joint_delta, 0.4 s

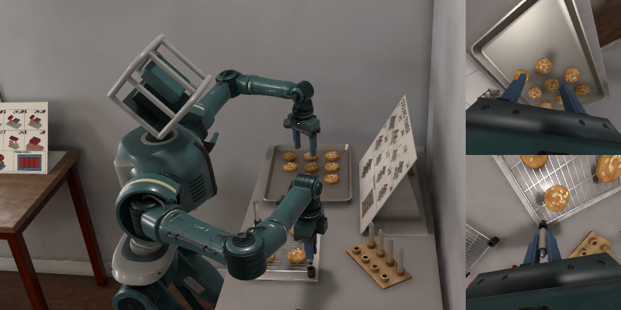R joints 92 36 -91 107 -89 89 -92, 430 -116 92, 0 0 -100, 29 96 0, 14. L joints 105 79 -99 112 -85 94 -102, 389 385 128, 0 0 -100, -71 71 0, 67. Torso joints 361. Base. Camera 539 -1399 1127, -19 85 -49, 98 16 -11

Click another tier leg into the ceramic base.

R496501498501496497500486 B500500500
